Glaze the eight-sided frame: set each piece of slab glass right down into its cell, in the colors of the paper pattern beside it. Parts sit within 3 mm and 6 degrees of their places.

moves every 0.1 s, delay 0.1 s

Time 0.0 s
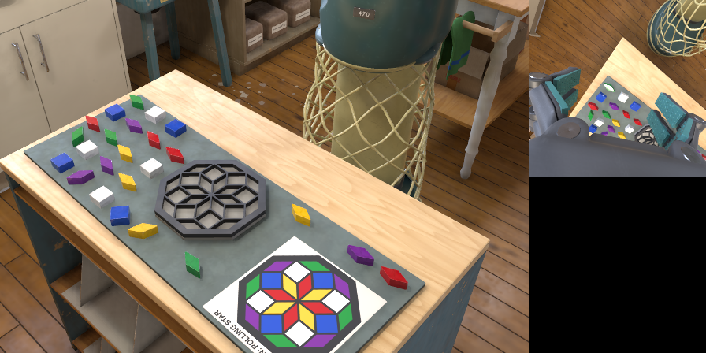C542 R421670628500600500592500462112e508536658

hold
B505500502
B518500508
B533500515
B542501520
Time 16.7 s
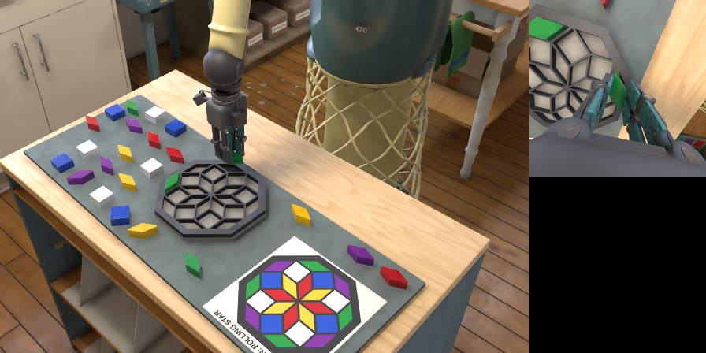C542 R478726527500600500571500571026e500562578

R499510500
R499512500
R499510500
R500509500
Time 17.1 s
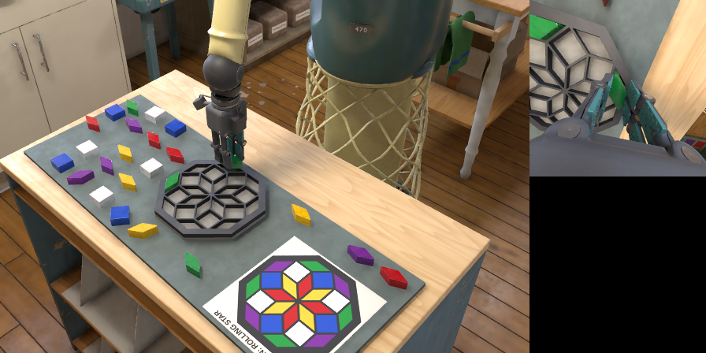C542 R478729527500600500571500571026e499564576

R501508500
R501507500
R500505500
R500502500
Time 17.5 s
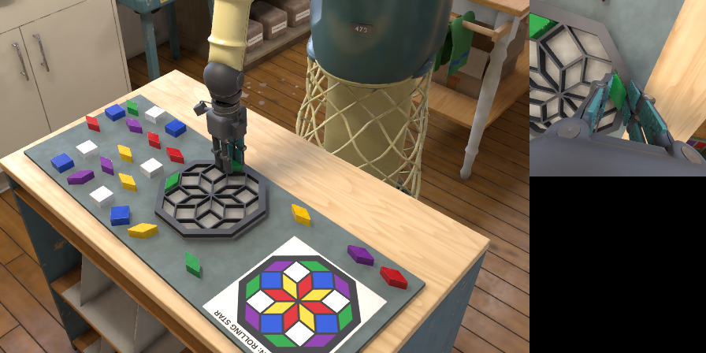C542 R478733527500600500571500571026e498567573

hold
hold
R500500500500500500515
R500500500500500500508
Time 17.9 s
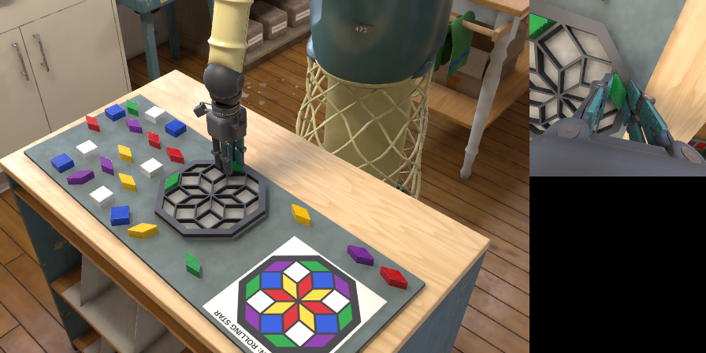C542 R478734527500600500571500571026e497567573

hold
hold
R501497500
R501492500
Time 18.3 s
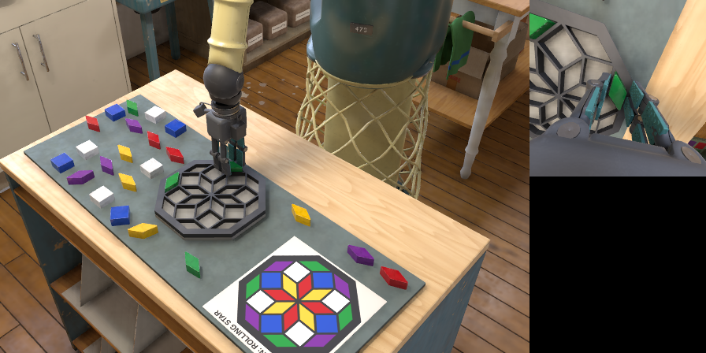C542 R478734527500600500571500571035e497567573

R497487502
R490484505500499500500
R481487509500498500507
R472494512500498500500
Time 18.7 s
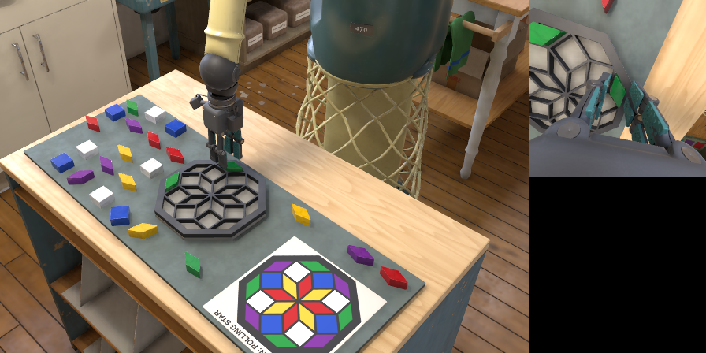C542 R475728529500600500570500572035e497564577

R465499515500498500500e475499511
R460500518500498500500e472500512
R457501520500497500500e468501513
R456503520500497500500
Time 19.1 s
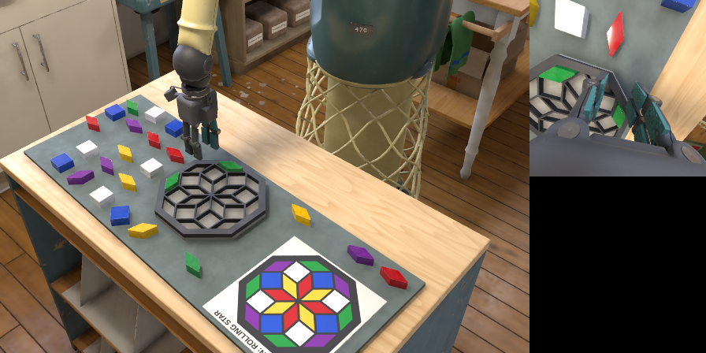C542 R458727536500600500567500574042e486562583

R461506518500498501500
R470507514500499501500
R482505508500499501500
R493502503
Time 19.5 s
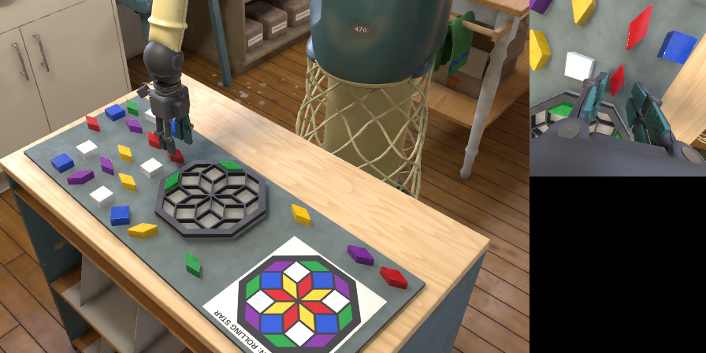C542 R443730543501600500565500576042e472564588

hold
hold
hold
R500507500
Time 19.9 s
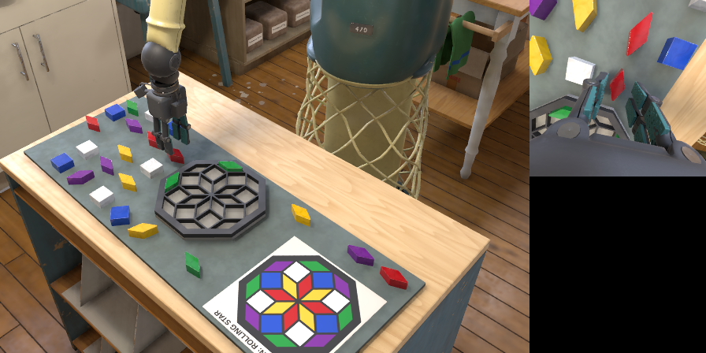C542 R442730543500600500565500576042e471565588

R500514501
R500514500
R501510500
R501506500
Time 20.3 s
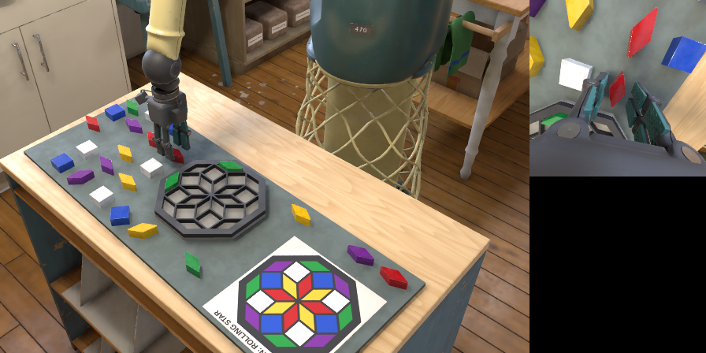C542 R442735543500600500565500576042e469568585

hold
hold
R500500500500500500477
hold
